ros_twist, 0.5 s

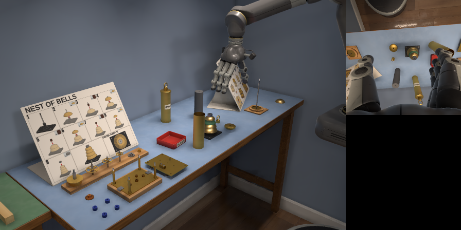R 516 248 256, 0 0 -100, 0 100 0, 152, tips 0 -92 176, 30 90 178, 0 90 178, -30 90 178. Camera -373 1380 701, 69 -61 -39, -66 -75 0

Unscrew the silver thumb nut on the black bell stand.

twist: {linear: {x: 0.024, y: 0.024, z: -0.004}, angular: {x: 0.00, y: 0.00, z: -0.28}}
gripper: {position: 0.132}
thumb: {thumb_x: 0.000, thumb_y: 0.028, thumb_z: -0.001}
index: {index_x: 0.000, index_y: -0.029, index_z: -0.001}
middle: {middle_x: 0.000, middle_y: -0.029, middle_z: -0.001}
ring: {ring_x: 0.000, ring_y: -0.029, ring_z: -0.001}
